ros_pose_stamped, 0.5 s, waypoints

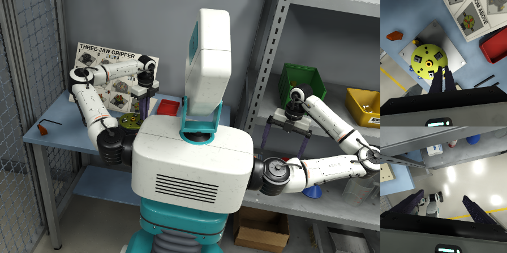R 349 -320 182, 0 0 -100, -34 -94 0, 128. L 527 267 99, -1 0 -100, 88 -48 0, 8. Base. Camera -704 -26 969, 81 5 -58, 15 -98 12
right_pose: {position: {x: 0.3487, y: -0.3205, z: 0.1817}, orientation: {x: 0.985, y: -0.171, z: -0.002, w: 0.001}}
right_gripper: {position: 0.1280}
left_pose: {position: {x: 0.5267, y: 0.2665, z: 0.0993}, orientation: {x: -0.860, y: -0.510, z: 0.004, w: 0.000}}
left_gripper: {position: 0.0082}
base: {forward: 0.0000, left: 0.0000, turn_left: 0.000}

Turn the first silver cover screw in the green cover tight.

right_pose: {position: {x: 0.3492, y: -0.3199, z: 0.1819}, orientation: {x: 0.985, y: -0.171, z: -0.002, w: 0.001}}
left_pose: {position: {x: 0.5283, y: 0.2678, z: 0.0992}, orientation: {x: -0.999, y: 0.043, z: 0.000, w: 0.002}}
left_gripper: {position: 0.0232}
